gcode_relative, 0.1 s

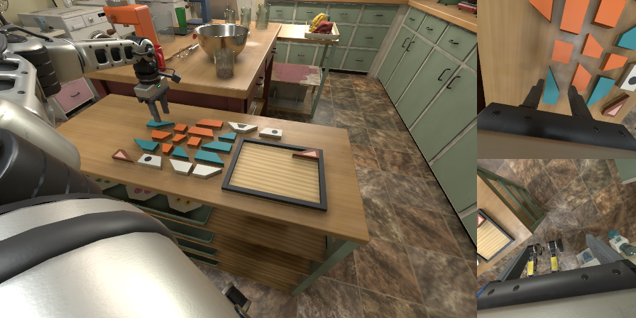R 479 -237 314, 0 0 -100, 0 -100 0, 110. L 384 628 65, 0 0 -100, -91 -42 0, 47. Base. Head 39 46. Camera 103 51 437, 54 44 -72, 63 -78 0

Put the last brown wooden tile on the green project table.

T2 G91 G1 X8.1 Y-21.7 Z0.1
